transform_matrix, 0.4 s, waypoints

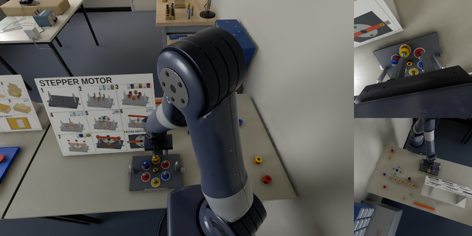R 323 204 97, 0 0 -100, 0 -100 0, 40. Base. Head -3 53. Camera 14 150 758, 60 -4 -80, -6 -100 0
matrix: 1.000 0.004 -0.002 0.323 0.003 -1.000 -0.003 0.204 -0.002 0.003 -1.000 0.097; gripper: 0.040
base: 0.000 0.000 0.000
head: -0.061 0.924

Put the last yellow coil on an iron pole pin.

matrix: 1.000 0.003 -0.003 0.316 0.003 -1.000 -0.005 0.062 -0.004 0.005 -1.000 0.096; gripper: 0.047
head: -0.059 0.924
